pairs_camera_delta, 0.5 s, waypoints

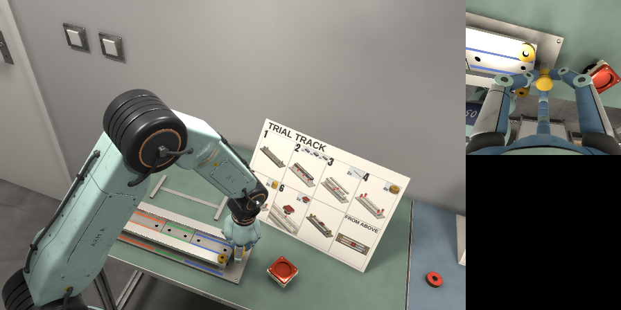R 17 254 1069, -6 70 71, 79 47 -39, 20, tips 0 -16 145, 16 10 146, -16 10 146. Base. Camera 1011, 6 -70 -71

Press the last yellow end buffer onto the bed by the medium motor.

position x=+0 y=+3 z=+3 grip=-15 thumb thumb_x=+0 thumb_y=+21 thumb_z=-12 index index_x=-30 index_y=-14 index_z=-19 middle middle_x=+30 middle_y=-15 middle_z=-20 | base forward=+0 left=+0 turn_left=+0.0
